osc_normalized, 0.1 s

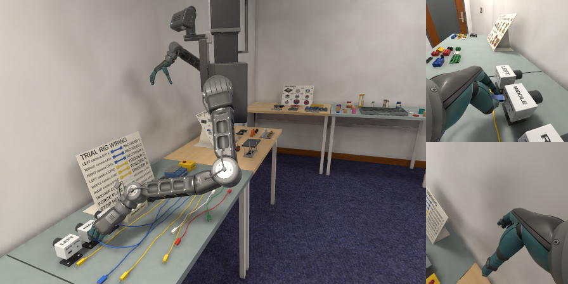R 398 -350 550, 0 0 -100, 100 0 0, 96, tips 15 -12 123, 21 106 124, 4 106 125, -13 107 122. L 515 485 63, 57 -21 -79, -35 -94 -1, 0, tips 8 -42 120, 15 -66 125, 6 -45 62, -10 -43 55. Base. Camera 24 1303 681, 4 -95 -30, -100 -3 -4

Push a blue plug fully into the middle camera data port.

[0.000, 0.000, 0.000, 0.000, 0.000, 0.000, -1.00, 0.000, 0.000, 0.000, 0.000, 0.000, 0.000, 0.000, 0.000, 0.000, 0.000, 0.000, 0.000, 0.000, 0.000, 0.000, 0.001, -0.004, 0.003, 1.00, 0.000, 0.000, 0.000, 0.000, 0.000, 0.000, 0.000, 0.000, 0.000, 0.000, 0.000, 0.000, 0.000, 0.000, 0.000]
